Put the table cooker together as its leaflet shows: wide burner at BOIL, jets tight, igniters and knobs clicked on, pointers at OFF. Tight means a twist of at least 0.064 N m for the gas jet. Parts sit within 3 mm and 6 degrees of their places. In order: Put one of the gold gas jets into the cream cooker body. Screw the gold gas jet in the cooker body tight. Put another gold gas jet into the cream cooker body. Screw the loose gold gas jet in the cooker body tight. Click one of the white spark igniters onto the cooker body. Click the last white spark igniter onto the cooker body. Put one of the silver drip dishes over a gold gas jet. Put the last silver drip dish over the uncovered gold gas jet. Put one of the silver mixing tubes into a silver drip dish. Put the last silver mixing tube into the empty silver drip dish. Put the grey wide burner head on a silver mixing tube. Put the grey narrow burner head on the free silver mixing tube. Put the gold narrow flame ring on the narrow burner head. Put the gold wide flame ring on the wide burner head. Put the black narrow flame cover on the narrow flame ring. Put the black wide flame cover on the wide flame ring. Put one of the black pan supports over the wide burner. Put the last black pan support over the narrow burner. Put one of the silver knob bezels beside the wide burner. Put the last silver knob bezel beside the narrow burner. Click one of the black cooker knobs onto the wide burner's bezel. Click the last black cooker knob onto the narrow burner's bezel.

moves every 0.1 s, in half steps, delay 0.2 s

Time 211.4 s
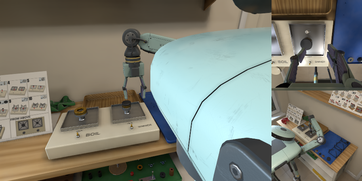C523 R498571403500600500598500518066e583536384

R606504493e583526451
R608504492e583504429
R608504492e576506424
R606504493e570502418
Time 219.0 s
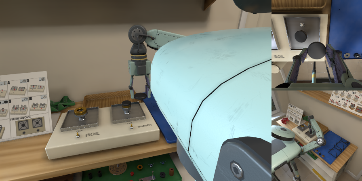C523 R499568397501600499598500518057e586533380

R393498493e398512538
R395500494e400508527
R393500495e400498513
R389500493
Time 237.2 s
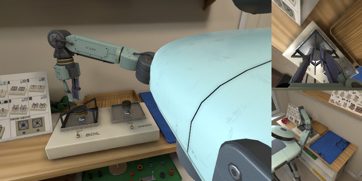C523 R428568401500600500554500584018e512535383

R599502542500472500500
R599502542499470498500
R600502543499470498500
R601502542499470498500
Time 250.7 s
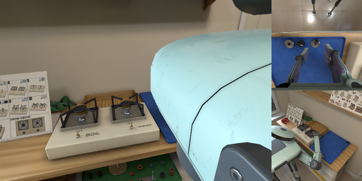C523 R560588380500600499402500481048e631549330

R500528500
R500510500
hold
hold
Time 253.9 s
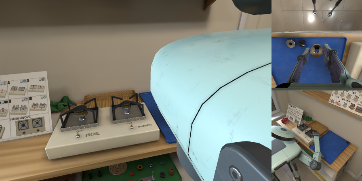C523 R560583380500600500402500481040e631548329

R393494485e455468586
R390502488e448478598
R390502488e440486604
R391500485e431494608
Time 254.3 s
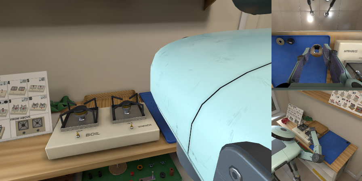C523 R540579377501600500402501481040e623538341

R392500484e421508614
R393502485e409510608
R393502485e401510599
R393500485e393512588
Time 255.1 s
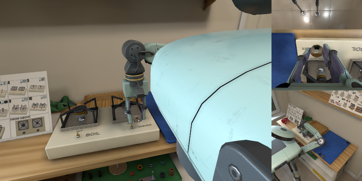C523 R494579371501600500402501481040e584536383

R391502485e385502527
R391500485e383512524
R391502485e387508512
R389502486501502502500
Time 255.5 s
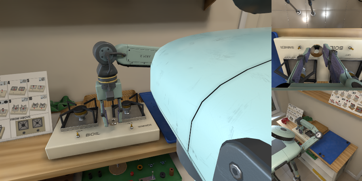C523 R472579367501600500402501481040e559536391

R392502487
R404502488
R418506490
R449516496
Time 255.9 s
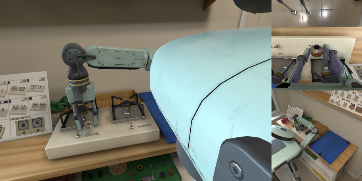C523 R449579364501600500402501481040e535536391

R478526500
R497526502499500503500
R501520502
R501516502
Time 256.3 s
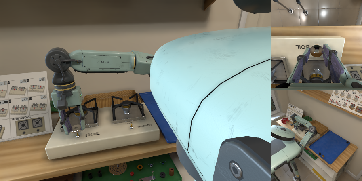C523 R440583363501600500402501481040e524537389

R501514502
R501514502
R500514500
hold
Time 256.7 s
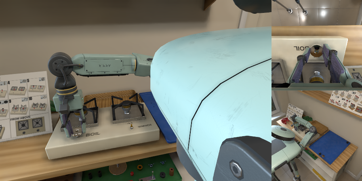C523 R440586363500600500402500481040e525539390

hold
hold
R501504497
R501508497
R502510499
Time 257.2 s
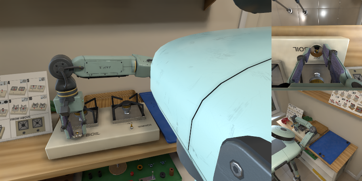C523 R440588363500600500402500481040e525540391

R500508500
R500508500
R500510500
R500506500
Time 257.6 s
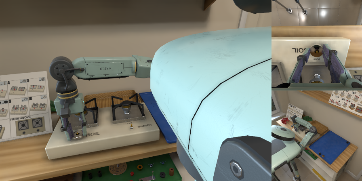C523 R440589363500600500402500481040e525540391

hold
hold
R500500500500500500514
R500500500500500500507
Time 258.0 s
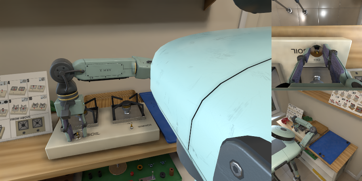C523 R440591363500600500402500481040e525541391

hold
hold
hold
R500494500
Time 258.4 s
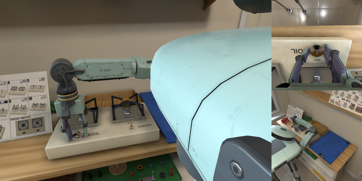C523 R440591363500600500402500481047e525541391

R500488500
R500486500
R500488500
R500492500
hold
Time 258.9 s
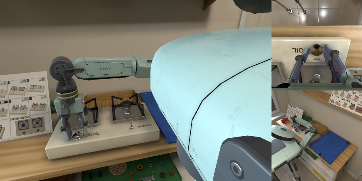C523 R440589363500600500402500481047e525540391

hold
hold
R500486500
R503472501
R516460502
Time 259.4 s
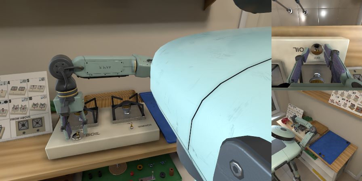C523 R440588363500600500402500481047e525540391

R536460507
R566472511
R592488515
R602498515
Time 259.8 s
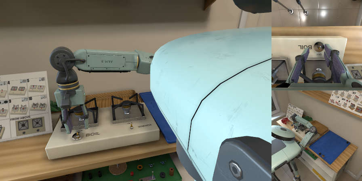C523 R444581363500600500402500481047e528537390

R605502516
R603502517
R604502518
R603502517
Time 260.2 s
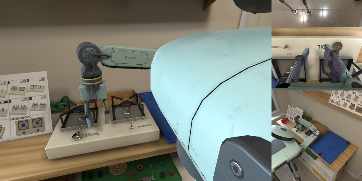C523 R464579367499600500402499481047e549538393

R603502517e602522486
R606500517
R606500517e602526472
R606500517e610510452
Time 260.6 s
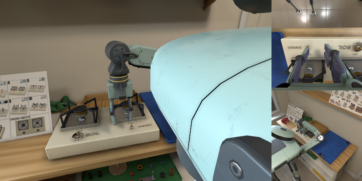C523 R486579370499600500402499482047e571543392

R605500516e615492431
R607500515e612496423
R607500515e604504417
R608500516499498498500e598506409
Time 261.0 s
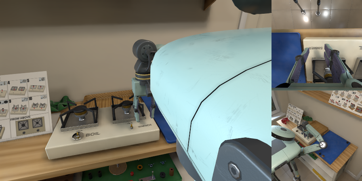C523 R508579374499600500402499482047e594546382

R605500516e589496396
R606500517e581488384
R606500517e567492382
R606500517e554500388
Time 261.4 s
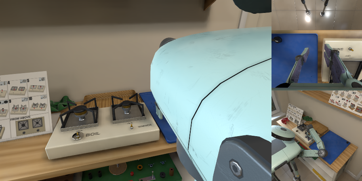C523 R530579377499600500402499481047e615546363

R603500517e543500393
R603500517e531492397
R603500517e525498405
R605500516e516500414
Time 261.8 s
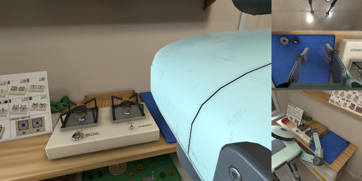C523 R552579380499600500402499480047e628546339

R606500517e511502424
R606500517e513512441
R601506516e511522456
R574536513e504510456
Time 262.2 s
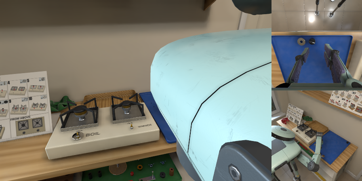C523 R574579384499600499402499481047e632547320

R546566507e504512463
R519576504e508524480
R507574503e510534490
R500558500502500499500
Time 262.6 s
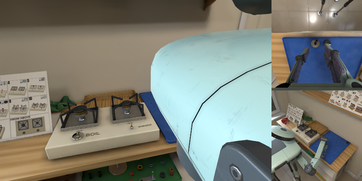C523 R591586386499600499402499481047e634550311

R497540499
R497520499
hold
R500500500
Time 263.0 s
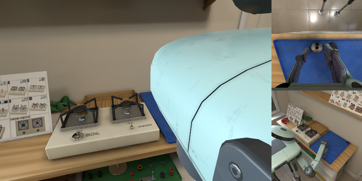C523 R591599386500600500402500481047e635556309

hold
R500502500
R501508502
R501516502
R499520503
R500520500
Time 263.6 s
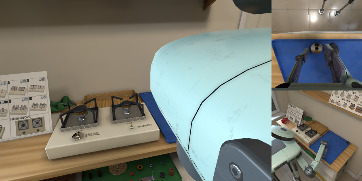C523 R591600386500600500402500481047e636557309

R500520500
R500518500
R500510500
hold
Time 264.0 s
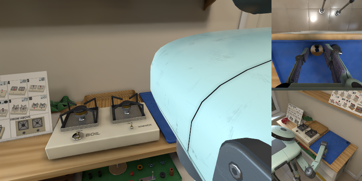C523 R591605387500600500402500481047e636559309

hold
R500500500500500500490
hold
hold
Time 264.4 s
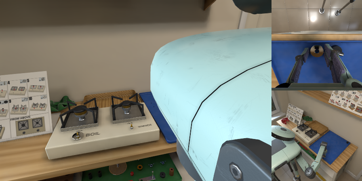C523 R591606386500600500402500481047e636560309

hold
hold
R501500502500500500495
hold
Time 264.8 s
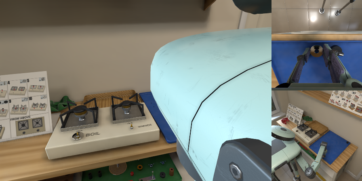C523 R591606386500600500402500481041e636560309

R500500500
hold
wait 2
R500488500
R500472500
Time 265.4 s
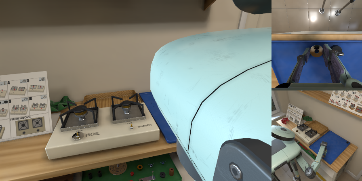C523 R592606387500600500402500481040e636560309

R498452501
R500436500
R500418500e488454503
R494410499e485448506
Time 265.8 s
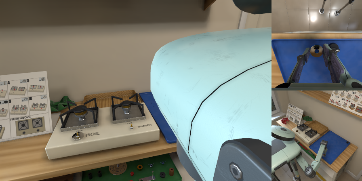C523 R591599387500600500402500481040e636557310

R473422496e486452515
R451446495e486458522
R424472491e486462529
R407492488e484466533
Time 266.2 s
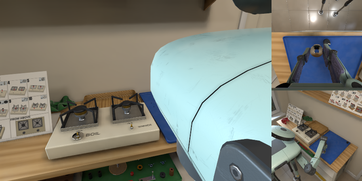C523 R588582386500600500402500481040e633548311

R401500485e483470543
R399502487e490490563
R399500487e489494576
R401500485e484502586
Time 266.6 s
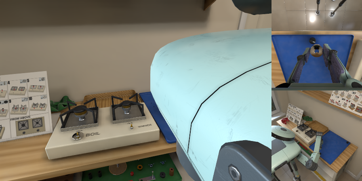C523 R569579384501600500402501481040e629540318

R399502487e474494586
R397502488e466496596
R396502486e455488594
R399502484e449492595
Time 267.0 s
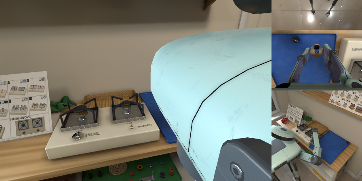C523 R547580381501600500402501481040e625538336

R401500485e439500602
R400500488e431502601
R397500488e419506601
R397500488501502502500e413496586
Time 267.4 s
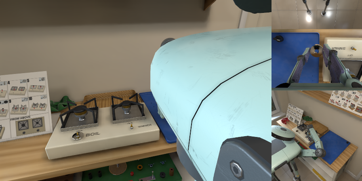C523 R526579378501600500402501481040e614536357

R397500488e405500581
R400500488e400510577
R413504489e408518567
R430508490
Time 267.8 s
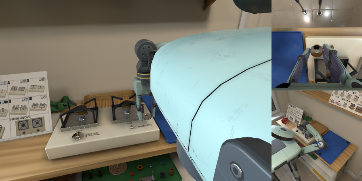C523 R504579375501600500402501481040e595535376

R457516493
R482524498
R498524501
R501518502
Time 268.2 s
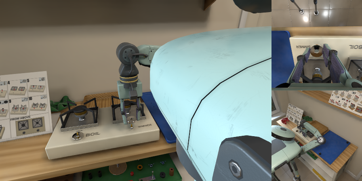C523 R492582373501600500402501481040e580537386

R502514499
R500512500
R500512500
R500512500
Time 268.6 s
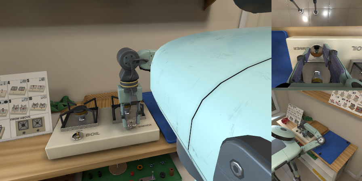C523 R492586373500600500402500481040e580539386

R500508500
hold
hold
R500504500
